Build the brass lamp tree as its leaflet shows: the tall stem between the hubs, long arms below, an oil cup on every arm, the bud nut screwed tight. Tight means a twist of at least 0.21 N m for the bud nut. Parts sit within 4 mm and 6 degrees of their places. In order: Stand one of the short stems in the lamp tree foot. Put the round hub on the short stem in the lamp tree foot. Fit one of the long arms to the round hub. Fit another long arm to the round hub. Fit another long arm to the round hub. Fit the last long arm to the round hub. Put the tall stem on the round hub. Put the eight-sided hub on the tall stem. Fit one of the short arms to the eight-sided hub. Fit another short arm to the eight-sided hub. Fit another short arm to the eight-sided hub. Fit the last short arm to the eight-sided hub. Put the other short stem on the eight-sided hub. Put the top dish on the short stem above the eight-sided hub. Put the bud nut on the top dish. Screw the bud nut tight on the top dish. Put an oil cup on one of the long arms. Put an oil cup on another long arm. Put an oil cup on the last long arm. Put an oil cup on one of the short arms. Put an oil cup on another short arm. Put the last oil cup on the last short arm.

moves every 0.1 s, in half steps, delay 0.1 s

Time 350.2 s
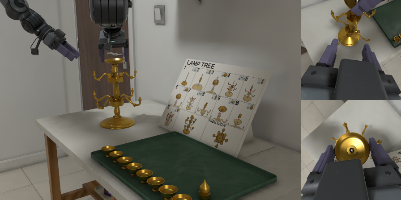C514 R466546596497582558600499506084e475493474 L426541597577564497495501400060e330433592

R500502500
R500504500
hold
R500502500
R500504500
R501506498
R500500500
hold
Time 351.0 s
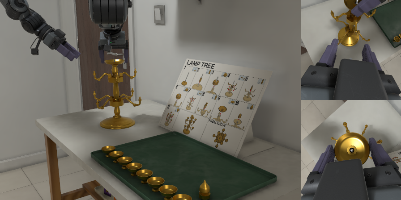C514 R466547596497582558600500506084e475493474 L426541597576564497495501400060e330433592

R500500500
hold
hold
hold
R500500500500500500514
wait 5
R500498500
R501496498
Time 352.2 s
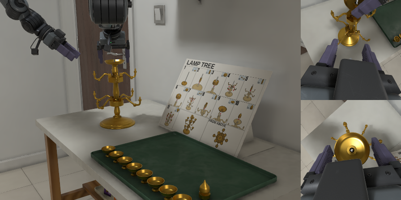C514 R466547596497582558600499506094e475493474 L426541597577564497495501400060e330433592

R501488496
R500478492
R502466486
R505462478
R511470466
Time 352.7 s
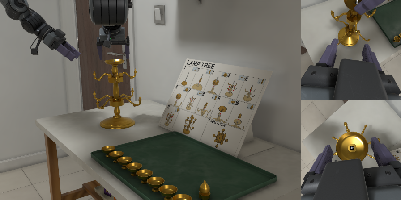C514 R466540594497581558600499506094e476494470 L426541597577564497495501400060e330433592

R515482450
R522494438
R526502431
R527506427
R527506427
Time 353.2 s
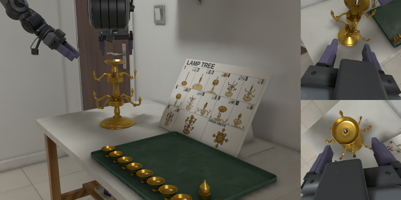C514 R471537580497581558600499506094e478496457 L426541597576564497495501400060e330433592

R527506427
R527506427
R527508427
R529512427497502501496
R532518430494504500500
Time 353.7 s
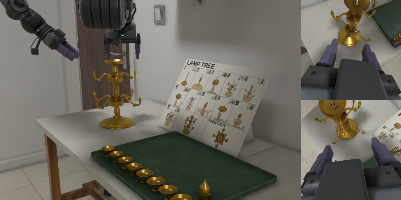C514 R478539559497581558600499506094e477495436 L426541597576564497495501400060e330433592

R533524433492504500493
R533528433489506501500
R533530433489506503496
R533532433489506501500
R533530433489506501496
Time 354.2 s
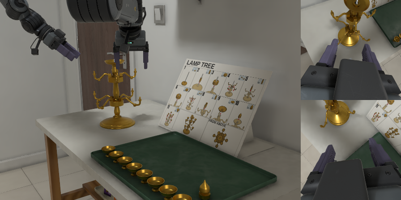C514 R487546539498586551600501502083e475491422 L426541597576564497495501400060e330433592

R533530433489506501500
R533530433489506501497
R534530431489506501500e488484471
R533530433489506503496
R532530432489506503500
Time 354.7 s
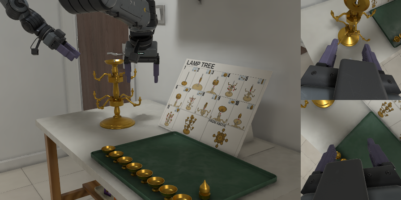C514 R497554520500591542600502496076e473486412 L426541597577564497495501400060e330433592

R534530431487506500496
R532530430487506500500
R532530432489506501496
R532530432489506501500
R533530433489506501497
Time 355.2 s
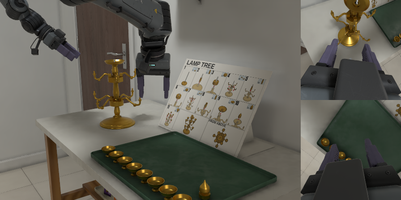C514 R506563498501595531599502489064e473481403 L426541597577564497495501400060e330433592

R533530433489506501500
R534530431489506501497
R535528429489506501500
R534528431487506502496
R534530431487506502500
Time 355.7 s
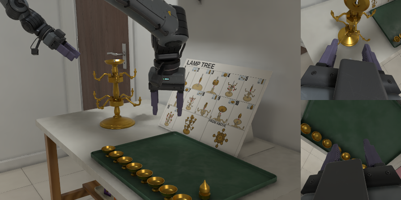C514 R516571479501598521599502483054e477478399 L426541597577564497495501400060e330433592

R533530433489506501496
R532530430489506501500
R532530432489506501496
R533528433489506501500
R533528433489506501497
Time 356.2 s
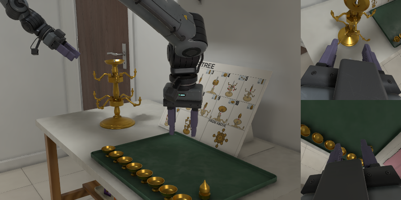C514 R524579461501599511597502478046e480476396 L426541597577564497495501400060e330433592

R533528433489506501500
R533530435489504501500
R528532444491504501500
R522536455492504500500
R513544471
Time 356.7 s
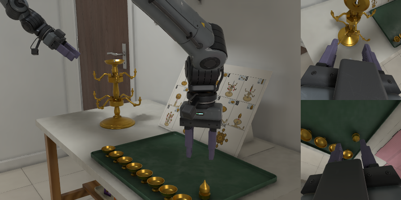C514 R533588443500600502596500473043e485475396 L426541597577564497495501400060e330433592

R505548485498502499503
R501550496
R500550500
R499546502
R498540499498500499503
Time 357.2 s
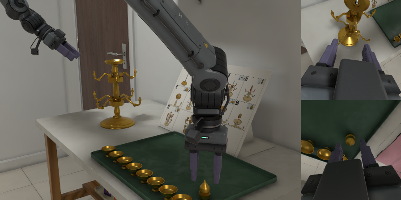C514 R534601439500600500596500471043e489479401 L426541597576564497495501400060e330433592

R498532499498500499495
R498526499500500500500
R500520500
R500514500
R499508502
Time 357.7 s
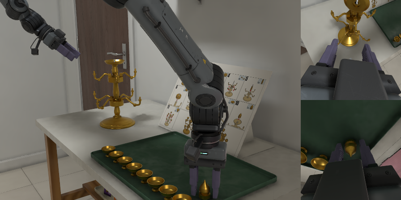C514 R534610439500600499596499471041e491483407 L426541597576564497495501400060e330433592

hold
hold
R501500498
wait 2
R499500502
hold
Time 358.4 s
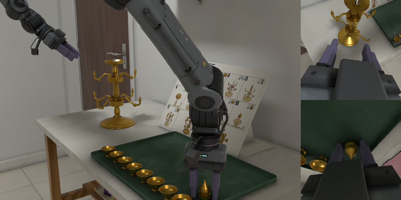C514 R534611439500600499596499471041e491483408 L426541597577564497495501400060e330433592

R501500503
hold
R500500500
hold
R500500500500500500460
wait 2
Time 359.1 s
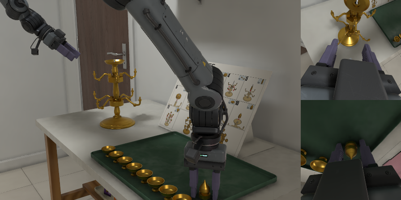C514 R534611439500600499596499471041e491483408 L426541597577564497495501400060e330433592

hold
hold
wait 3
R500496500 L500496500
R500482500e495484503 L500482500e500482500
R500470500e496470505 L500470500e500470500
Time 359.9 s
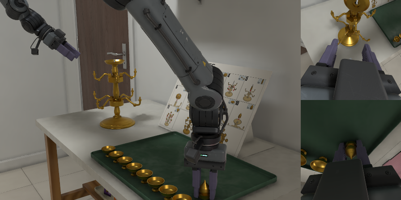C514 R534611439500600499596499471027e491483408 L426541597577564497495501400060e330433592

R499470502e501468504 L499470502e501470498
R500480500 L500482500
hold
hold
hold
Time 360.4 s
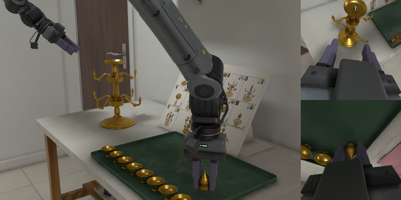C514 R534605439500600499596499471027e491478408 L426535597576564497495501400060e330427592

hold
hold
R500496500
R499492502
R499480504
R496466507
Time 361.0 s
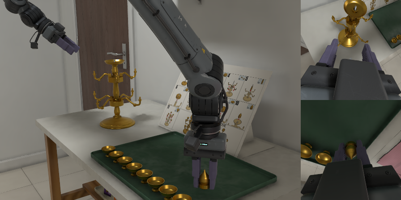C514 R534603440500600499596499471027e490477407 L426535597576564497495501400060e330427592

R490448512
R483438520
R475440528
R466444535500502500500
R462446543
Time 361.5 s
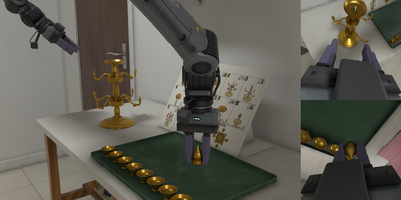C514 R529588445501600499596499471027e485473400 L426535597577564497495501400060e330427592

R459448544500502500500
R459450544
R457450545501502503500
R457448545
R457450543500502500500
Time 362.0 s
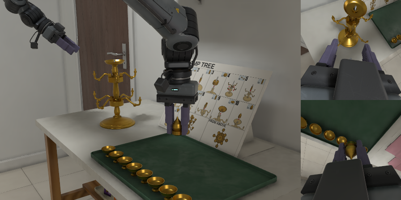C514 R516572459500600499595500469027e474471398 L426535597577564497495501400060e330427592

R458452541500504500500
R460456542
R468464534
R478472524
R488484513
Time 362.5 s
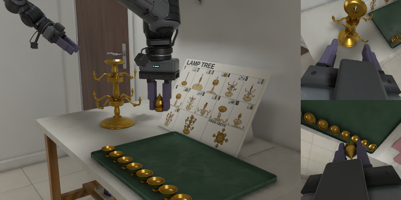C514 R507561469500600499595500467027e467472400 L426535597577564497495501400060e330427592

R494492505
R497498501500502500500
hold
hold
hold
B501502504
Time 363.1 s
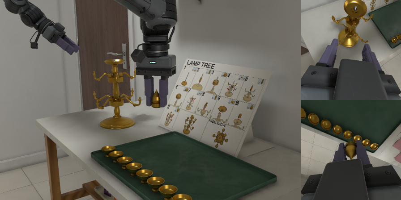C514 R506560469500600499594500466027e466472400 L426535597577564497495501400060e330427592

B503507516
B507514532
B510521547
L499500502 B511526558
B512528564
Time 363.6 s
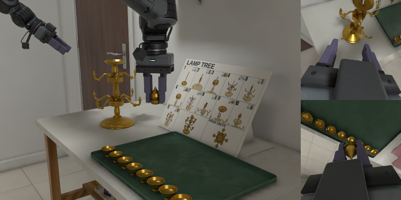C514 R505560486500600499597500477027e474472415 L410535603576564506506501400060e312427586

B512528564
R502498501 B511527560
B510523551
B508517538
B504509522
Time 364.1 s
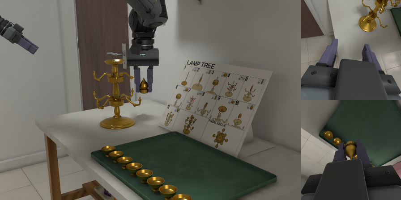C514 R495560517500600499600500500027e481472439 L377535610573564523528501404060e287427573

hold
hold
hold
hold
hold
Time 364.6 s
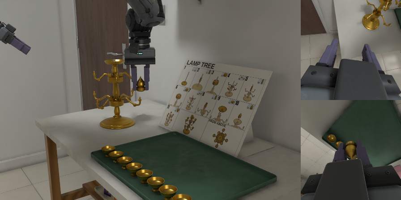C514 R494560519500600499600500502027e481472440 L374535610573564524531501405060e286427572

hold
R499498502 L502500501
R496496505 L503502499500502500505
R491490514500502500500 L510506495501506498500
R482484526 L518510491501510498513
R471478539500502500500 L527514487501516496500
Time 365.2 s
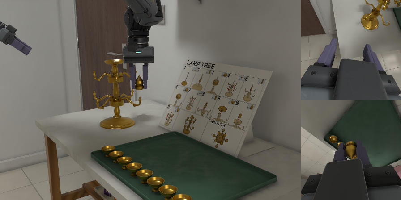C514 R492558523500600500600500501027e478474443 L376536609574564521527501404073e286430572

R464472549500504500500 L533518483499520496508
R460470555500506500500 L538520480499524496500
R459468558500506500500 L538520480501524496508
R461470559 L538520480501522496500
R462472561500504500500 L535518482499522496505
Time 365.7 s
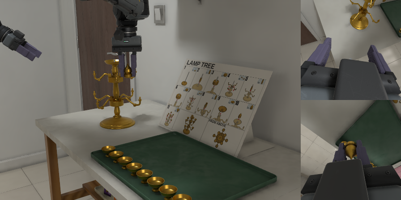C514 R482551536500600499600500497027e470479451 L385541604579560507508501400089e290438573

R469474566 L528516486499518497500
R474476569500502500500 L520512489501514498500
R478478571500502500500 L513506493
R482478572500502500500 L505502497500502500500
R484480572500502500500
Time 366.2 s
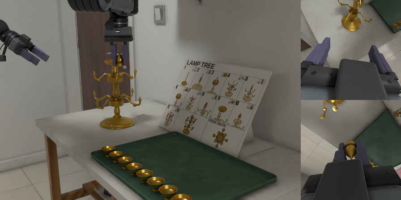C514 R474544557501600499600499494027e465487471 L391544601581559497495501400094e295445575

R484480572500502500500
R484480572500502500500
R482482572
R485486569500502500500
R486490565
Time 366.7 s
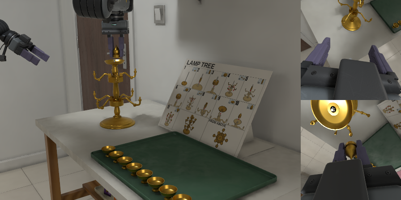C514 R470539575501600499600499493027e464490487 L391544601581559497495501400094e295445575

R486494558
R487498555
R490504547
R492508539
R494510525
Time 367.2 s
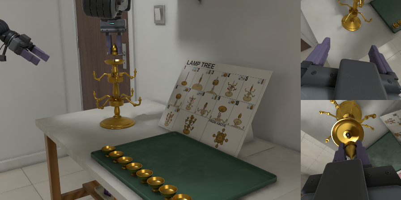C514 R466540591501600499600499492027e468490505 L391544601581559497495501400094e295445575

R498510514
R498506506
R499502502
hold
hold
hold
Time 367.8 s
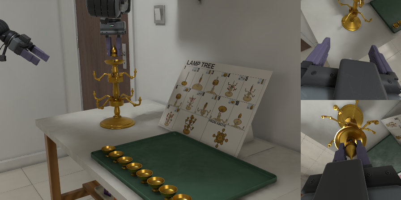C514 R466541593501600499600499492027e469490506 L391544601581559497495501400094e295445575

R500502500
R498504499
R498506499
R500506500
R500504500
hold
